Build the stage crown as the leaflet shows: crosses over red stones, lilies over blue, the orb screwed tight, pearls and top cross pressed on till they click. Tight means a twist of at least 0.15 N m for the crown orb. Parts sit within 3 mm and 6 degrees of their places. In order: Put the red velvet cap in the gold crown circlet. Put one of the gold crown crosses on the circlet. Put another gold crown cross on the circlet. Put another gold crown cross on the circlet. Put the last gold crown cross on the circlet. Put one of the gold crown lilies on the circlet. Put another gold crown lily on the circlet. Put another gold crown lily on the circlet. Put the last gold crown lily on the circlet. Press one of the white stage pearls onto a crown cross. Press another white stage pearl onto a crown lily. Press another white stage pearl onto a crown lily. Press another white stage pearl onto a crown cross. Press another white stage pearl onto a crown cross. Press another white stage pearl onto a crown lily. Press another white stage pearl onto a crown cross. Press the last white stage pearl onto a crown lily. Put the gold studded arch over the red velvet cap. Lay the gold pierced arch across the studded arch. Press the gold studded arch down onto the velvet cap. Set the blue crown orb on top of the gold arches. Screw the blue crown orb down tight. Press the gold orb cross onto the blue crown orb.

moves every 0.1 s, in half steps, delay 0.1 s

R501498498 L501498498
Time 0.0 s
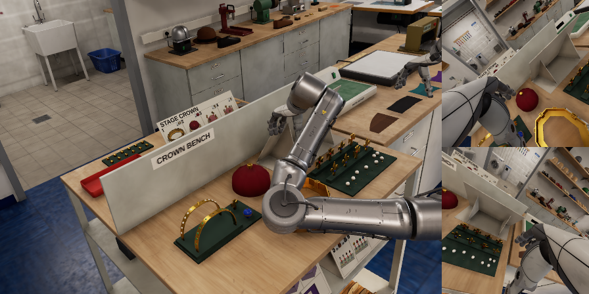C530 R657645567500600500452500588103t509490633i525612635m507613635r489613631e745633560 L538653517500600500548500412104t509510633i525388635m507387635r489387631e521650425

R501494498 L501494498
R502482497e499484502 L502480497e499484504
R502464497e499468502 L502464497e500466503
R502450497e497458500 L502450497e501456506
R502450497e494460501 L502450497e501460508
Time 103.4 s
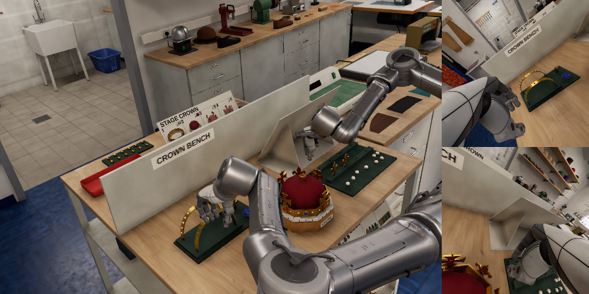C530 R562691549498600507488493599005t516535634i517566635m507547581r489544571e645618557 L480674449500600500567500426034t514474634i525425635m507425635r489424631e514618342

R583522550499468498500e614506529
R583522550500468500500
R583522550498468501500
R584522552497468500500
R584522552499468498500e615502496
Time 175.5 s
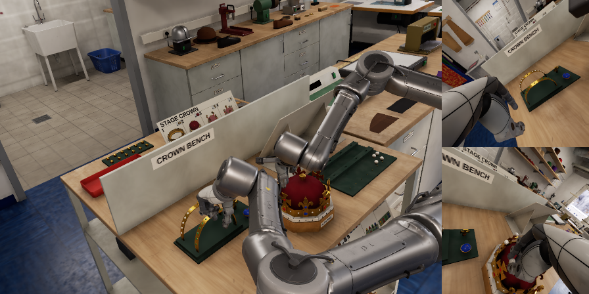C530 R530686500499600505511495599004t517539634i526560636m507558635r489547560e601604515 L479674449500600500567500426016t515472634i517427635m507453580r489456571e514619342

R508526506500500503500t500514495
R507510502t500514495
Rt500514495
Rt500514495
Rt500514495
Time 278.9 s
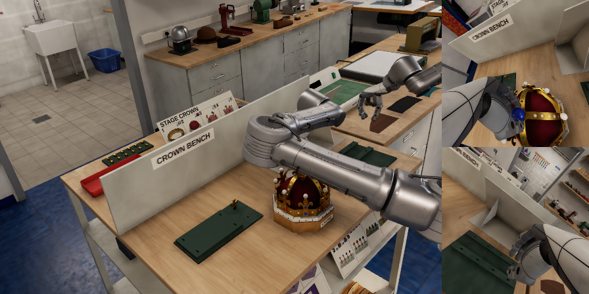C530 R625674580500600499433500574020t516533634i526569636m507569635r489544571e727597547 L548680518529594484588467465024t515469634i526429635m507430635r489453560e514609439

L507502502502610499500t499478494e481520474
L508502501502612499500t499478493
L509502498502612499500t499478493
L509502498500610497500t499478493e491518489
L509502495500610497500t499478493e495512494
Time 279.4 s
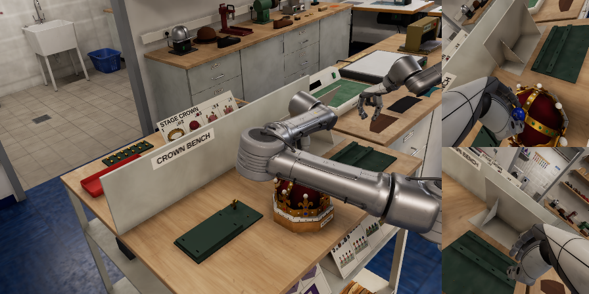C530 R625674580500600499433501574020t516533634i526569636m507569635r489544571e727597547 L549681519501594466513467407024t515470634i526429635m507430635r489453560e510614433

L508500493500610497500t499478493
L506502492500610497500t499478493
L506502492500610497500t499478493
L505500490499610498500t499478493m500509497
L504500489499612498500t499478493
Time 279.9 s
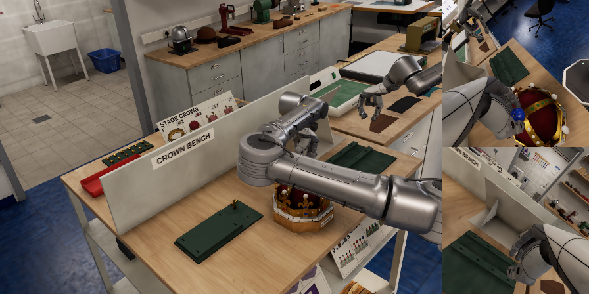C530 R625674580500600499433500574020t516533634i526569636m507569635r489544571e727597547 L549681518472594482426467442024t515470634i526429635m507430635r489453560e510618434

L502502487499612498500t499478493e515518532
L501502489500610500500t499478493
L498500489498610501500t499478493
L497500490497610500500t499478493
L495502491497610500500t499478493e520508533
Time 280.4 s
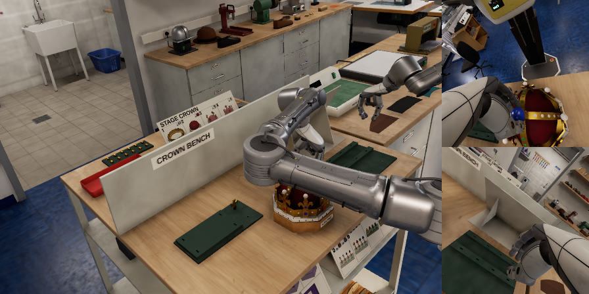C530 R625674580500600499433500574020t516533634i526569636m507569635r489544571e727597547 L549681518470594516413466536024t515470634i526429635m507430635r489453560e512623441

L495502491498610501500t498478493
L493500492498610501500t498478493e518498527
L492500494498610501500t498478493e517472520
L492500497500606503500t498478493e516454513
L493500498500590503500t498478493e512472511
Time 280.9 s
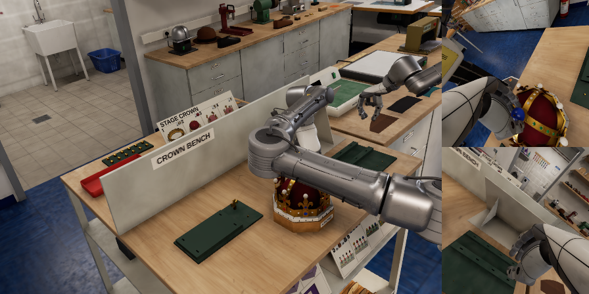C530 R625674580500600499433501574020t516533634i526569636m507569635r489544571e727597547 L549681518499594534487467593024t515470634i526429635m507430635r489453560e516621446

L495500497500566503500t498478493
L497500497500536503500t498478493
Lt498478493
Lt498478493
Lt498478493
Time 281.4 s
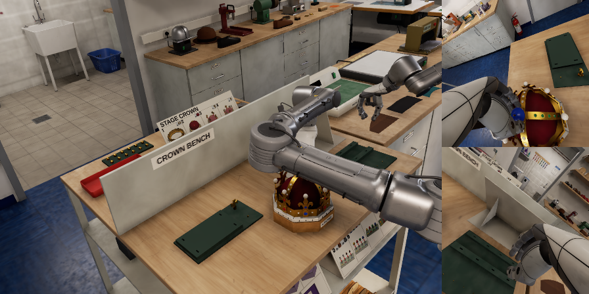C530 R625674580500600499433501574020t516533634i526569636m507569635r489544571e727597547 L549681517512594531527467591024t515470634i526429635m507430635r489453560e517618446

Lt498483495i499509498m500507497
Lt499494498i500503499m500502499
Lt500501500i500499500m500499500
L499500498500500500500
Lm500499500
Lt500501500i500499500m500499500
L499500496t500502500i500497500m500497500
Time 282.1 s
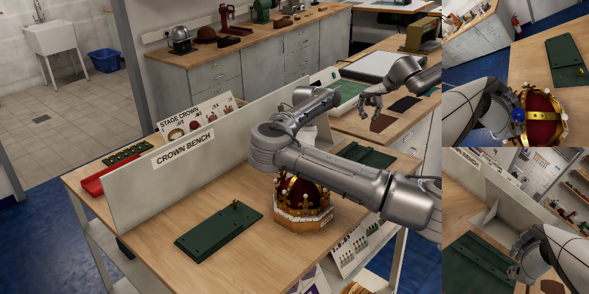C530 R625674580500600499433500574020t516533634i526569636m507569635r489544571e727597547 L549681518512594531527467591028t515472634i526428635m507429635r489453560e517618447

Lt499507500i500492500m500493500r500501503
Lt499507500m500492500r500503506
Lr500503507
Lt500502500r500502506
Lr500500504
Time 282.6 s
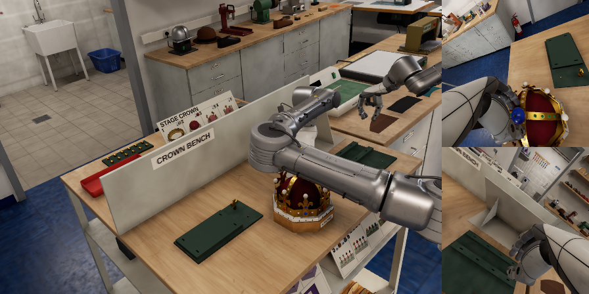C530 R625674580500600499433501574020t516533634i526569636m507569635r489544571e727597547 L549681517512594531527467591043t514479634i526420635m507420635r489456566e517618447

L500498497500496500500r500500503
L502498496500474500500
L505498496500448500500e504496505
L506498498500422500500
L506498498500400500500
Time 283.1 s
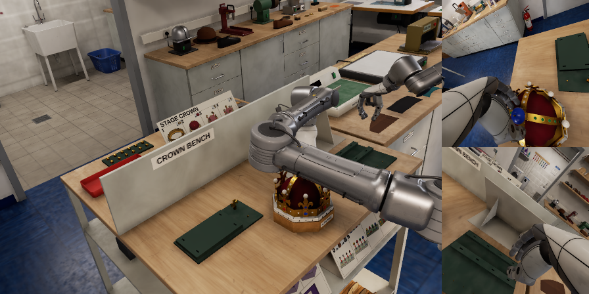C530 R625674580500600499433501574020t516533634i526569636m507569635r489544571e727597547 L549681517505594532508467594044t514480634i526419635m507419635r489457571e517617447

L506500498502392499500e495494491
L506498498502390499500
L506498500502390499500
L504498502502390499500e489488478
L503498503502390499500
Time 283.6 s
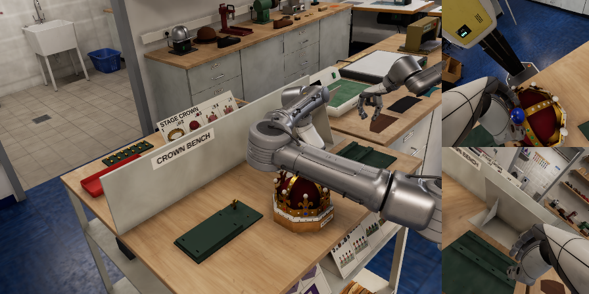C530 R625674580500600499433501574020t516533634i526569636m507569635r489544571e727597547 L549681518474594522425466557044t514480634i526419635m507419635r489457571e516616444

L503496503502390499500e489480475
L501498502502390499500
L498498504502390499500e494470474
L498498504504390499500
L497498503503390500500
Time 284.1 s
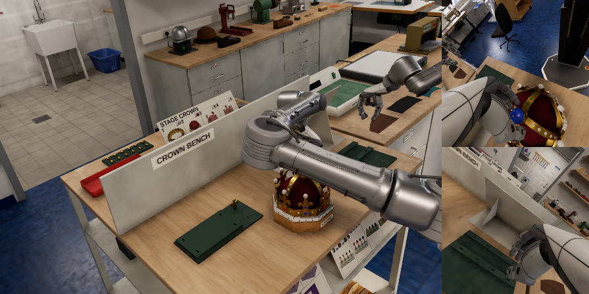C530 R625674580500600499433501574020t516533634i526569636m507569635r489544571e727597547 L549681518468594488413466463044t514480634i526419635m507419635r489457571e513608437

L496498501503390500500e505462485
L493498501503390500500
L493498498503392500500
L493498498503392500500e514472504
L492498497501390502500
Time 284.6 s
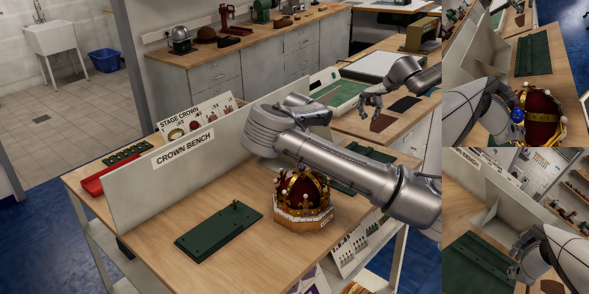C530 R625674580500600499433501574020t516533634i526569636m507569635r489544571e727597547 L549681519494594467488466407044t514480634i526419635m507419635r489457571e515599433

L493498495501390502500
L495498494501390502500e522480523
L493500492500390503500e528478529
L495498491500390503500e530480532
L497498490498390501500e531484534
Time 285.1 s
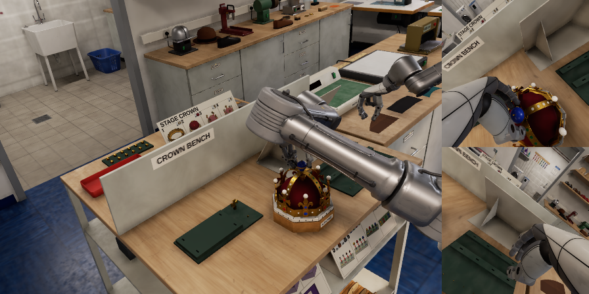C530 R625674580500600499433501574020t516533634i526569636m507569635r489544571e727597547 L548681519526594479575467443044t514480634i526419635m507419635r489457571e520592437

L498498489498390501500e533486535
L500498487498394501500e531490534
L501498489498412501500e526494530
L501498492498434501500t500498500i500501500m500501500
L500498494498464501500t501494500i500505500m500505500
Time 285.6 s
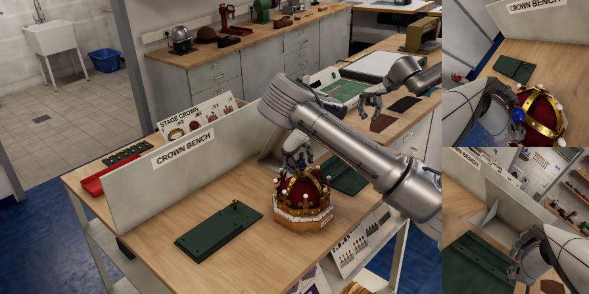C530 R625674580500600499433500574020t516533634i526569636m507569635r489544571e727597547 L548681518532594510589466531044t514480634i526419635m507419635r489457571e527588444

Lt501491500i500508500m500508500
Lt502490500i500510500m500510500
Lt500498500i499501500m500501500
Lt500492498i499502499m500502499r500500498
Lt501483495i499506498m500505497r500500497
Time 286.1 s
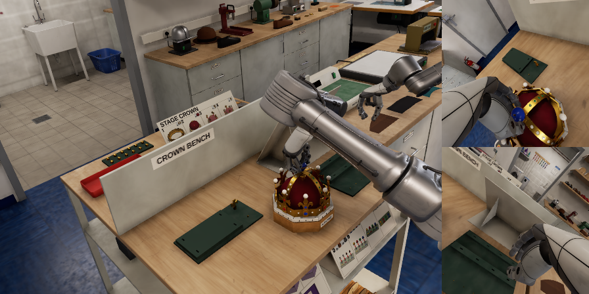C530 R625674580500600499433501574020t516533634i526569636m507569635r489544571e727597547 L548681518530594514583467545028t515472635i526428635m507428635r489457571e529587446

Lt502479493i499510497m499509496r500500497
Lt501481494m499508497r500500497
Lt501480494i498511497m500509497r500500497
Lt501480494m500508498r500500497
Lt501480494r500499497
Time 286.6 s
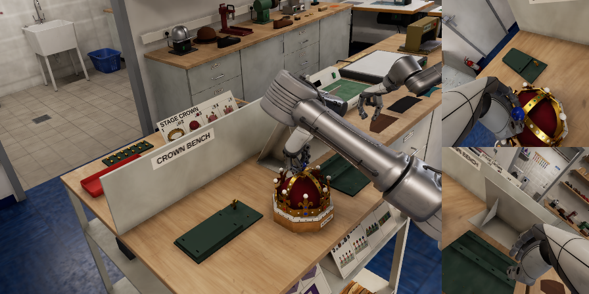C530 R625674580500600499433501574020t516533634i526569636m507569635r489544571e727597547 L548681518530594514583467545024t515469634i526428635m506430634r489456566e529587446

Lt501480494r500499497
L500500497500504500500t501480494r500499497
L499500498500524500500t501480494
L499500498500552500500t501480494r500499498
L498502501500580500500t501480494
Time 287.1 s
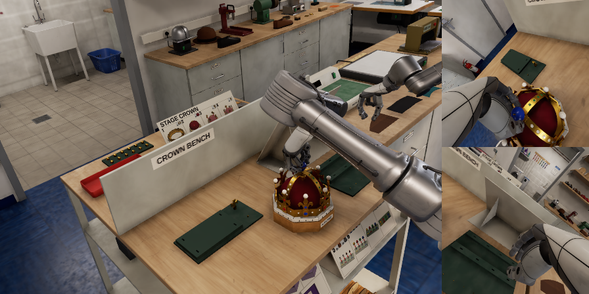C530 R625674580500600499433500574020t516533634i526569636m507569635r489544571e727597547 L548681518531595511586467539024t515469634i525428635m506430634r489455562e528588445

L500502503502600499500t501480494r500498499e475514477
L503502503500608497500t501480494
L503500503502610499500t501480494
L505500503502612499500t500480494e469524474
L507502502502612499500t500480494
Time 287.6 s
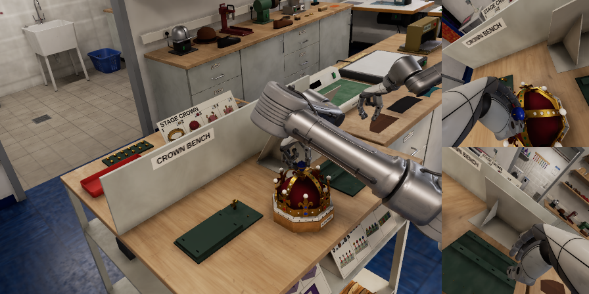C530 R625674580500600499433500574020t516533634i526569636m507569635r489544571e727597547 L548681518528594482584467456024t515469634i525428635m506430634r489453560e521591439

L508502501502610499500t500480494e475524477
L509500498500610497500t500480494
L509500498500610497500t500480494
L509500498500610497500t500480494e485530495
L509500495500610497500t500479494e489532502
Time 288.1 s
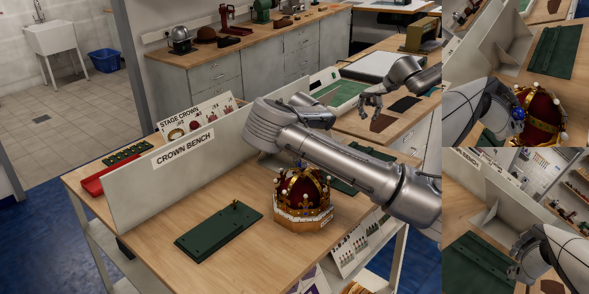C530 R625674580500600499433500574020t516533634i526569636m507569635r489544571e727597547 L549681518498594466504466406024t515469634i525429635m506430634r489453560e516597433

L508500493500610497500t500479493i499510498e489538509
L508500491499610498500t500479493e492542515
L507502489499610498500t500479493e497544521
L504502489499612498500t499479493e502544527
L502500487499612498500t499479493e506540532
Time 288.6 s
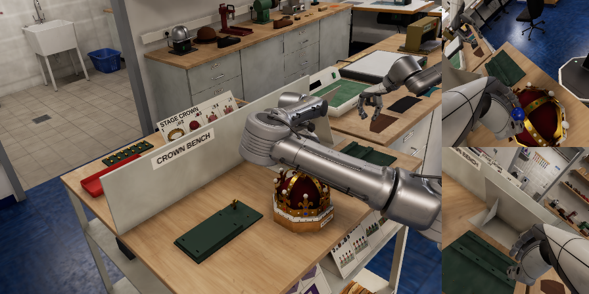C530 R625674580500600499433501574020t516533634i526569636m507569635r489544571e727597547 L549681518470594485420467450024t515469634i525429635m506430634r489453560e513606435

L501500489498610501500t499479493e510534533
L498502489498610501500t499479493e513528534
L497502487498610501500t499479493e515522532
L495502488498610501500t499479493e515520530
L494500490497610503500t499479493e517518533
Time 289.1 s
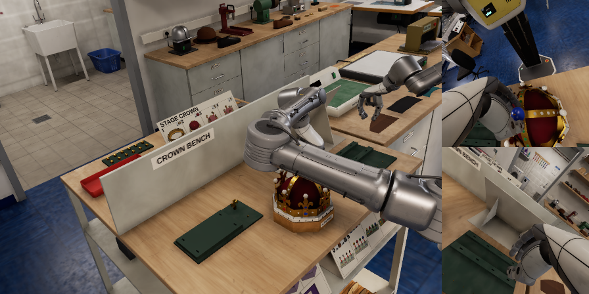C530 R625674580500600499433500574020t516533634i526569636m507569635r489544571e727597547 L549681518473594519417467545024t515469634i525429635m506430634r489453560e515614442

L492500494497610503500t499479493m500506498e515516527
L490500495500610503500t499479493e510512518
L490500495500606503500t499479494e506510510
L493500495500590503500t499479494e505508509
L495500497500566503500t499479493e504506507
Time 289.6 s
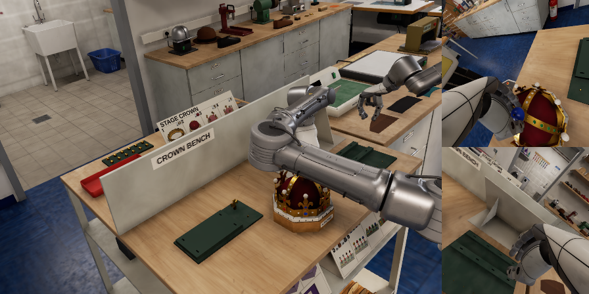C530 R625674580500600499433501574020t516533634i526569636m507569635r489544571e727597547 L549681517502594533496467594024t515469634i525429635m506430634r489453560e517617446

L495500497500536503500t499479493
L497500497t498479493
Lt498479493
Lt498479493
Lt498484496i499507498m500505499
Lt499495499i500503500m500502500
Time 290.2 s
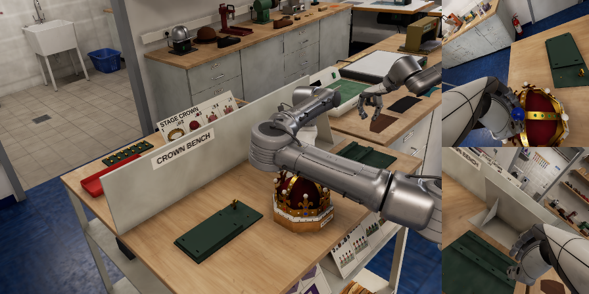C530 R625674580500600499433500574020t516533634i526569636m507569635r489544571e727597547 L549681517512595530526468591025t515471634i526429635m506430635r489453560e517618447

Lt500501500i500499500m500499500
hold
Li500499500m500499500
Lt500500499i500499500m500499500
Lt500502500i500496500m500496500
Lt499507500i500493500m500492500r500501503
Lt499508500i500493500m500492500r500503507
Lt499505500r500503507
Lm501498501r500502506
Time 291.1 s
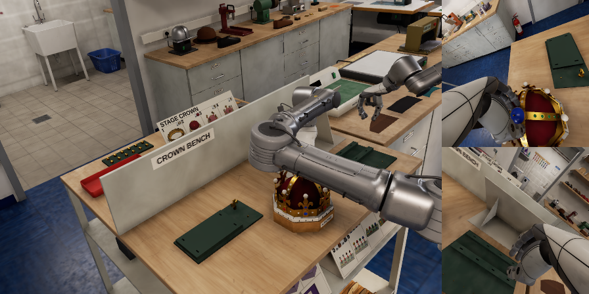C530 R625674580500600499433501574020t516533634i526569636m507569635r489544571e727597547 L549681517511595531526467591040t514478634i526421635m506422635r489455564e517618447

Lr500501504
L500498497500496500500r500500503
L502498496500476500500
L503500495502448499500
L506500495502420499500e501498502
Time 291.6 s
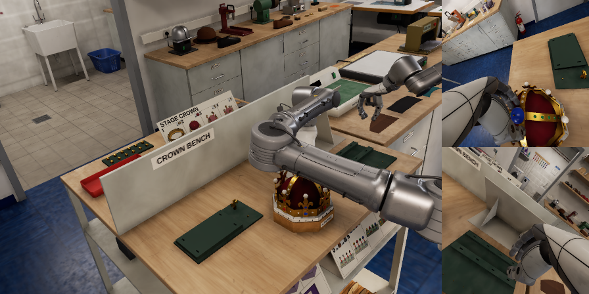C530 R625674580500600499433500574020t516533634i526569636m507569635r489544571e727597547 L549681518509595531519467593044t514480634i526419635m507419636r489457571e517618447

L506498498500400500500e500492497
L507496499500392500500
L507498499500390500500e494494490
L506498500502390499500
L504498502502390499500e489488478
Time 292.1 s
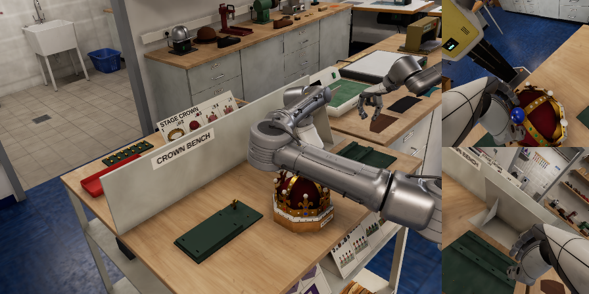C530 R625674580500600499433501574020t516533634i526569636m507569635r489544571e727597547 L549681518479594526438467571044t514480634i526419635m507419636r489456571e516616445

L503498503502390499500
L501496504502390499500e489480475
L500498503502390499500
L498498504502390499500e494470474
L498498504504390499500
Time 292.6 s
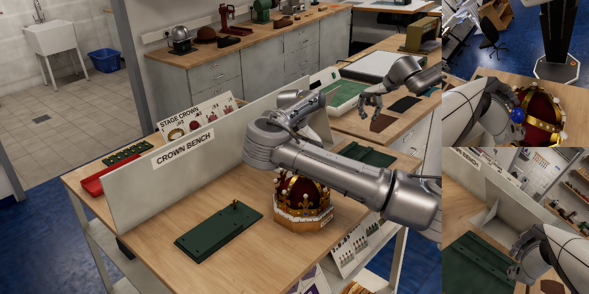C530 R625674580500600499433501574020t516533634i526569636m507569635r489544571e727597547 L549681518466594495408466482044t514480634i526419635m507419636r489456571e514610438

L497498503503390500500
L496498501503390500500e505462485
L493496501503390500500
L494498500503390500500
L495498497501392502500e515470505
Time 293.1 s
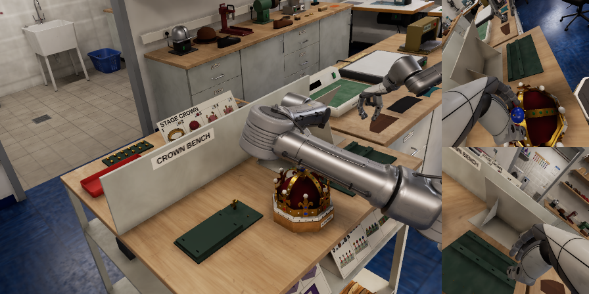C530 R625674580500600499433501574020t516533634i526569636m507569635r489544571e727597547 L549681519488594468470466411044t514480634i526419635m507419636r489456571e514600433

L493498495501390502500
L493498495501390502500
L493498492501390502500e525476523
L493498492500390503500
L495498491500390503500
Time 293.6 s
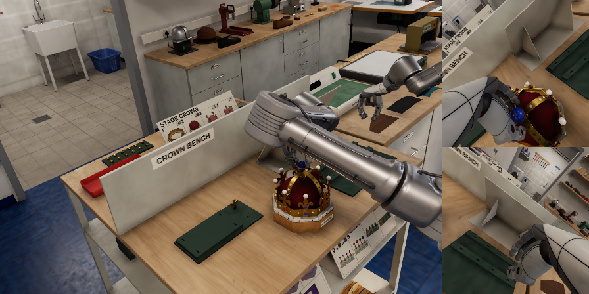C530 R625674580500600499433501574020t516533634i526569636m507569635r489544571e727597547 L549681518521594474562466429044t514480634i526419635m507419636r489456571e519593436

L498498491498390501500e533484535
L497498490498390501500e535484538
L499498490497394503500e533488535
L502498490497412503500e527494532
L501498492498434501500t500498500i500502500m500502500e520498523
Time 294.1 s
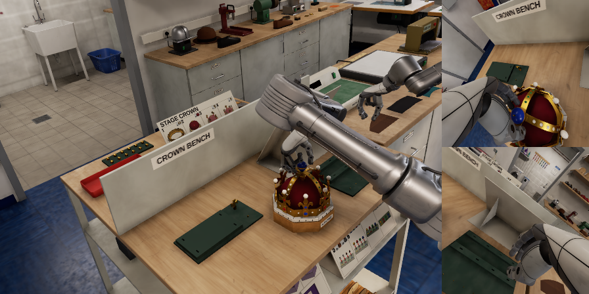C530 R625674580500600499433500574020t516533634i526569636m507569635r489544571e727597547 L548681518534594504592466518044t514480634i526419635m507419636r489456571e527588443

L500498494498464501500t501495500i500505500m500506500
Lt501492500i500508500m500509500
Lt502490500i500510500m500506500
L499498496500500500500t501492500i500505500m500506500
Lt500502500i500501500m500502500
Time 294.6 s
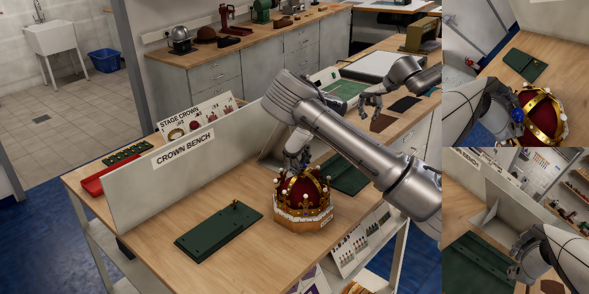C530 R625674580500600499433501574020t516533634i526569636m507569635r489544571e727597547 L548681518530594514583467546028t515472634i526428635m507428636r489456571e529587446

Lt500494498i499504499m500504498r500500499
Lt501484495i499508497m499508496r500500497
Lt501484496i499507498m499507497
Lt501484496i499508498m500507498r500500497
Lt501485496m500507498r500500497
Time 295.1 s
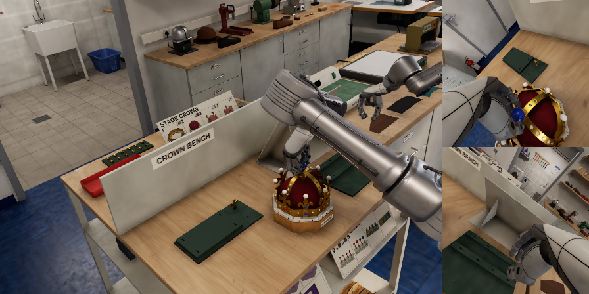C530 R625674580500600499433501574020t516533634i526569636m507569635r489544571e727597547 L548681518530594514583467546025t515471634i526429635m506430635r489456568e529587446

Lt501485496r500500497
L500498497t501485496r500499497
L500498497500504500500t501485496r500499497
L500498500502526499500t501485496r500499497
L501500502502554499500t501485496r500499497
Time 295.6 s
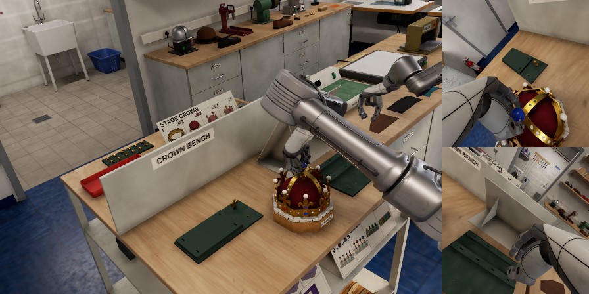C530 R625674580500600499433501574020t516533634i526569636m507569635r489544571e727597547 L548681518531594512584467543025t515470634i526429635m507430635r489455563e529587446

L500500503502580499500t501485496
L501498504503600500500t501483495i498509497m500508497r500499499e475514477
L503500503503608500500t501480494i498510497m500509496r500499499
L505500503500610500500t501479494i498511497m500510497
L505498503500610500500t501479494m500510497e472520474
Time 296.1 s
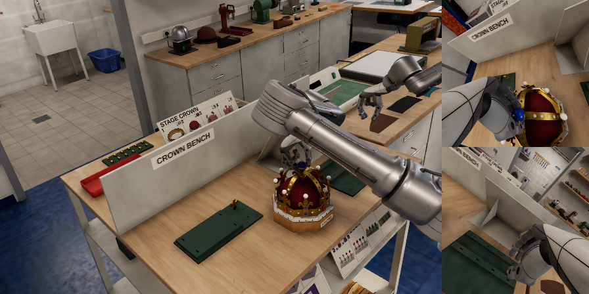C530 R625674580500600499433501574020t516533634i526569636m507569635r489544571e727597547 L548681518530594485588467465024t515470634i525429635m507430635r489454560e523590440

L507498502502610499500t501479494
L508500501503610497500t501479494e475524477
L507500499502610499500t501479494
L507500496502610499500t501478493i499511497
L509500495500610497500t501479493
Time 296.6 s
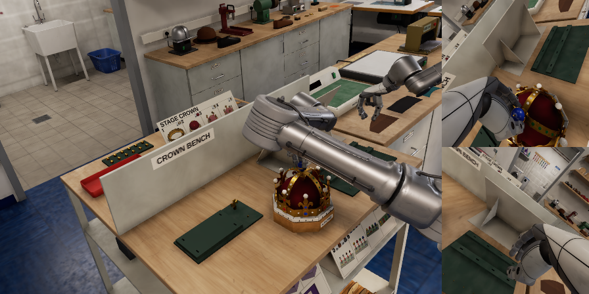C530 R625674580500600499433500574020t516533634i526569636m507569635r489544571e727597547 L549681519501594467513467406024t515470634i525430635m507431635r489454560e517595434

L508500493499610498500t501479493e488532505
L506500492500610500500t501479493e492534512
L506498492500610500500t501479493e494540518
L505500490499612498500t501479493e497544521
L504500489499612498500t501479493e501544526
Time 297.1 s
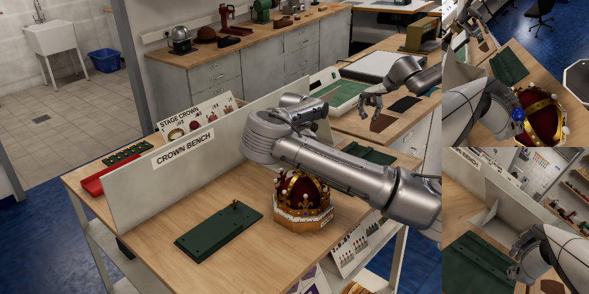C530 R625674580500600499433501575020t516533634i526569636m507569635r489544571e727597547 L549681519472594482425467442024t515470634i526430635m507431635r489454560e513604434

L501498489500610500500t501478493m499509496e506540532
L498498489498610501500t501478494e511532535
L498500489498610501500t501479494e514526535
L497500490498610501500t501479494e515524532
L495498491500610503500t501478494e515520530
